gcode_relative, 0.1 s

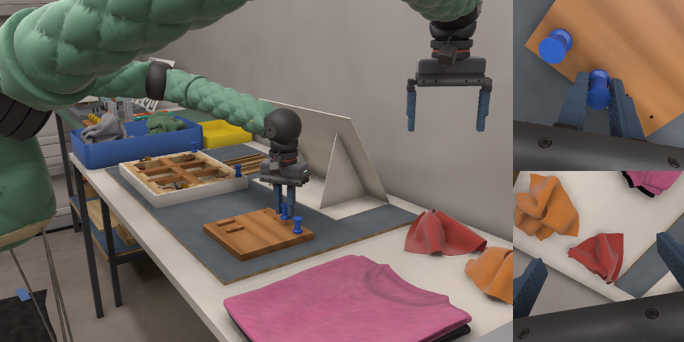R 734 -625 321, 1 0 -100, -63 78 0, 110. L 664 -259 68, 0 0 -100, -35 94 0, 21. Base. Camera -107 -1094 530, 61 74 -30, 76 -64 -4

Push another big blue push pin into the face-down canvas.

T2 G91 G1 X-5.9 Y19.9 Z9.5 A0.0 B0.0 C0.0 S0.0
M100 (base) 0.0 0.2 0.0
